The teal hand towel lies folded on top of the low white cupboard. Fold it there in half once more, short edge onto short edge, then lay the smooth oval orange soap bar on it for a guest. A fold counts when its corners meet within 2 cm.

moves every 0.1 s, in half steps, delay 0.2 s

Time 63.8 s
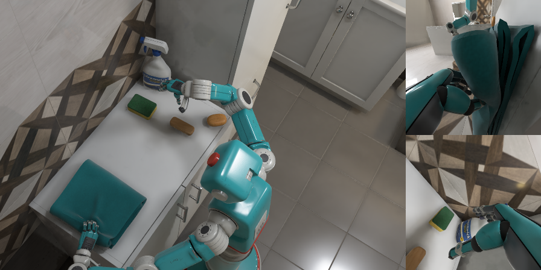C563 R508828451483598511418480553064t510492581i514569582m503570583r492570580l481569568e566833451 L448870349475562575449557436019t510484582i514454583m503455582r491456581l481455572e497857313

L510494507t503511499i500493500m500493500r500492500l500492500
L510492507t502509500i500495500l500495500
L510492507t502510500i500493500m500493500r500493500l500494500
L510494508t501508500i500495500m500495500r500495500l500495500
L509494505t501509499i500493500m500493500r500493500l500493499
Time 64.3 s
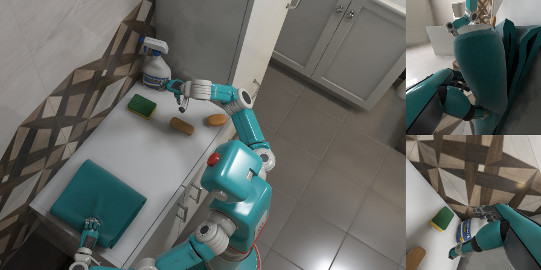C563 R508828451483598511418480553064t510492581i514569582m503570583r492570580l481569568e566833451 L449869350475562574449557435038t511496581i514448583m503448582r491447581l482446572e498857311

L502488495496498502500t501506500
L495480485490494502500t501506500i500494500m500494500r500494499l500495498
L492472477486490502500t501503500i500496500m500496500
L489468476483488501500t499499501i500495500m500495500r500495500l500497498
L487462477478488501500t498497501
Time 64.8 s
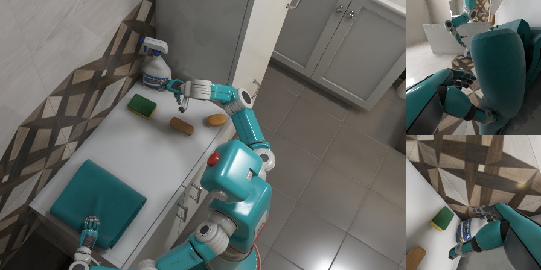C563 R508828451483598511418480553064t510492581i514569582m503570583r492570580l481569568e566833451 L448866349472565571450553431058t512507581i514439583m503439583r491438580l482438571e498856310

L487456477473486499500m500497500l499496498
L492450482473482493500i500499500
L499448487477480488500
L507450490481478487500
L514452492483476486500
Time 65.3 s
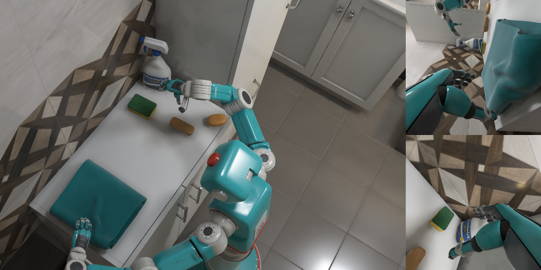C563 R508828451483598511418480553064t510492581i514569582m503570583r492570580l481569568e566833451 L444856342466579551462538416060t510504582i514434583m503434583r491434581l482436570e497848309

L518458492486478489500
L518466492489482490500l500498499e506482489
L515474493493486490500e502482495
L512480497497488493500
L510488498498494496500
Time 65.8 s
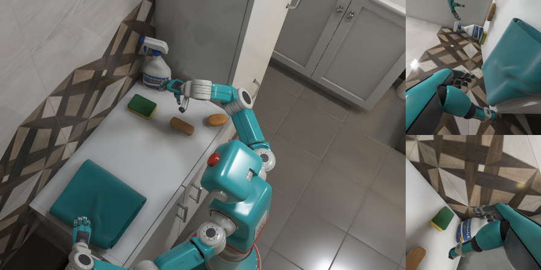C563 R508828451483598511418480553064t510492581i514569582m503570583r492570580l481569568e566833451 L447845339468589533483529406060t510504582i514434583m503434583r491434581l482436570e498842306

hold
hold
L503498503
R504498500
R504490500e492498497 L504490500e493496510
R504476500e487488495 L504476500e493486514
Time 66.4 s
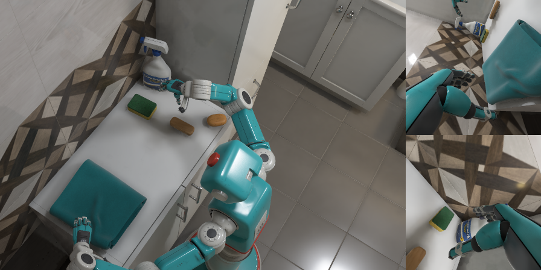C563 R508828451483598511418480553064t510492581i514569582m503570583r492570580l481569568e566833451 L448843339469590531488528405060t510504582i514434583m503434583r491434581l482435570e499841305

R504462498e488476492 L504462500e492474517
R504452498e487466491 L506450499e490466522
R504454500e487468491 L504452500e492464521
R504460500e492468493 L503458503e496462515
R504462500e495468494 L505462502e495464513
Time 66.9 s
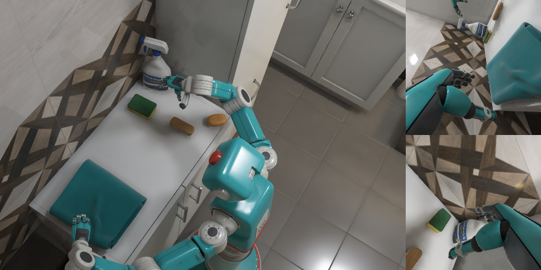C563 R508821451483598511418479553064t510492581i514569582m503570583r492570580l481569568e564828449 L448836339469590531487528405060t510504582i514434583m503434583r491434581l482435570e498836308

R503462501e493468494 L504462500e497466512
R503466501e495470494 L504466500e497466512
R502464499e495470494 L505464502e497464512
R504458500e494464492 L505458502e497458512
R504460500e495466494 L504460500e497458512
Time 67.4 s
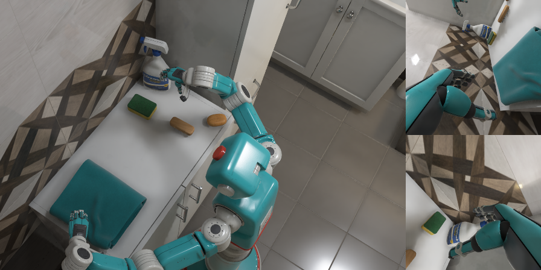C563 R508811451483598511418480553064t510492581i514569582m503570583r492570580l481569568e563819448 L448826339469590531488528405060t510504582i514434583m503434583r491434581l482435570e497826310

R503460501e495466494 L503460501e498458514
R503464501e495466494 L503462503e497458512
R503472501e495474494 L505470502e498466510
R503486501e493490494 L505484502e498484510
Re491500495
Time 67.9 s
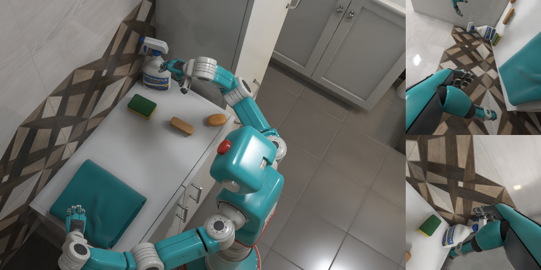C563 R508800451483598511418480553064t510492581i514569582m503570583r492570580l481569568e562810446 L448815339469590531487528405060t510504582i514434583m503434583r491434581l482435570e497816312

hold
L504498500
hold
hold
R511512504500504500500
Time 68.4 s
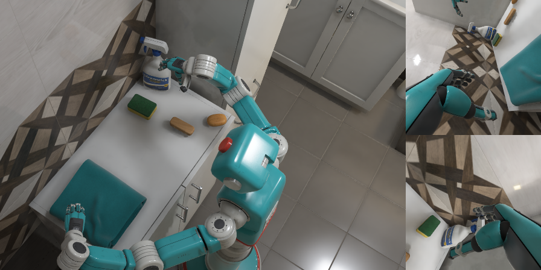C563 R508798451483598511417480553064t510492581i514569582m503570583r492570580l481569568e561809445 L447814339469590531487528405060t510504582i514434583m503434583r491434581l482435570e497814313

R519530509500512500500e524516513
R529546515498518501500e543520522
R537560518498522501500e555526523
R544572519497526503500
R550580519495530504500
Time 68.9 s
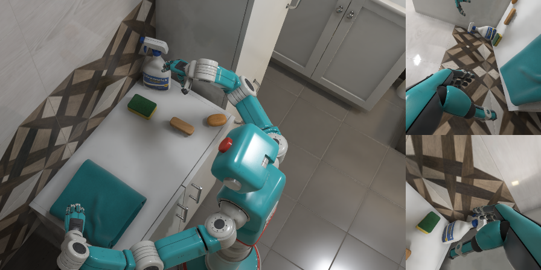C563 R511804453483598512422480559064t510492581i514569582m503570583r492570580l481569568e567812448 L447813339469590531487528405060t510504582i514434583m503434583r491434581l482435570e497814313

R554584517495530502500
R556584516493530503500
R559584513493530503500
R560584512494530505500
R561584509492528506500
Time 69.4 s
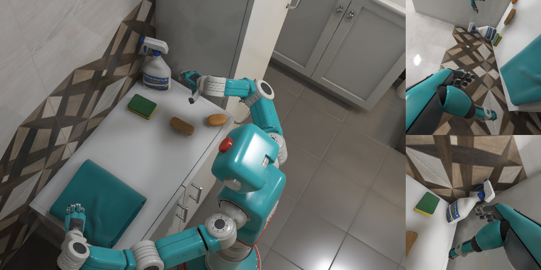C563 R523826458484598512440481578064t510492581i514569582m503570583r492570580l481569568e584823452 L448813339469590531487528405060t510504582i514434583m503434583r491434581l482435570e497814313

R564582506489528509500
R566580501488528512500
R567576498489526514500
R562568496490522516500
R557558494490520516500
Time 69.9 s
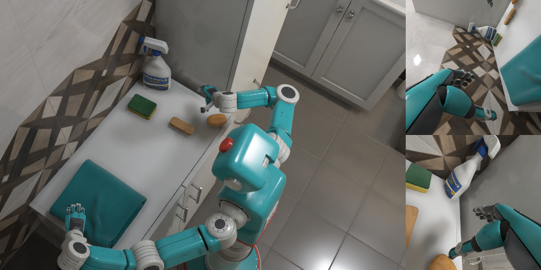C563 R539848460479597509464484592064t510492581i514569582m503570583r492570580l481569568e606822449 L448813339469590531487528405060t510504582i514434583m503434583r491434581l482435570e497814313

R545546493491516513500
R537534494493512510500
R524520496495508504500
R513508499
hold
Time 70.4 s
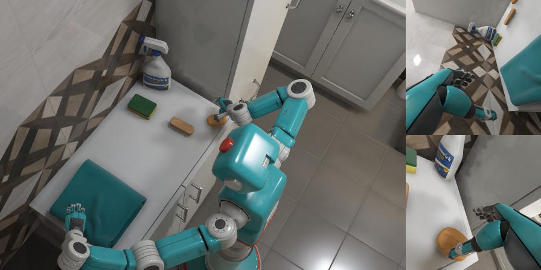C563 R552862458468595505481489598064t510492581i514569582m503570583r492570580l481569568e614809446 L448813339469590531487528405060t510504582i514434583m503434583r491434581l482435570e497814313

hold
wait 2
R502500499501500502500
R503500501
hold
R503498501
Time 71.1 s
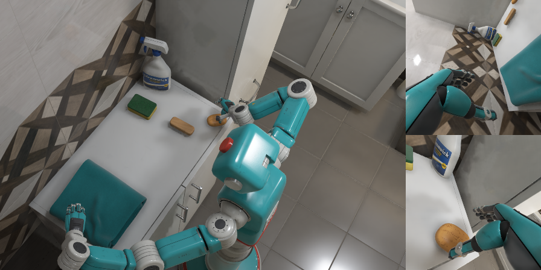C563 R553863458468594505483489598064t510492581i514569582m503570583r492570580l481569568e615809446 L448813339469590531487528405060t510504582i514434583m503434583r491434581l482435570e497814313

hold
hold
R502512499497498499500
R501526497497496499500
R501536497496494500500
R499542498496494500500
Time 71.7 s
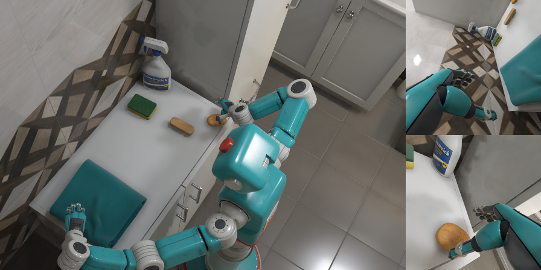C563 R553865458468595503482490598064t510492581i514569582m503570583r492570580l481569568e615809446 L448813339469590531487528405060t510504582i514434583m503434583r491434581l482435570e497814313

R501544497495498498500
R502540499
R502534499497500499500
R502526499
R504514498
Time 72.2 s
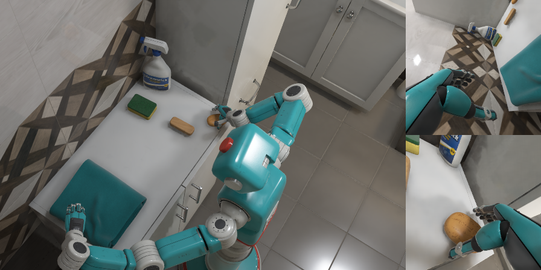C563 R552876458469595499479494598064t510492581i514569582m503570583r492570580l481569568e613817446 L448813339469590531487528405060t510504582i514434583m503434583r491434581l482435570e497814313

hold
hold
Rt500505501i500496501m500495500r500495500l500497502
Ri500495501
Rt500506500i500494500m500495500r500495500l500496502
Rt500505500i500496500m500495500r500495500l500496502
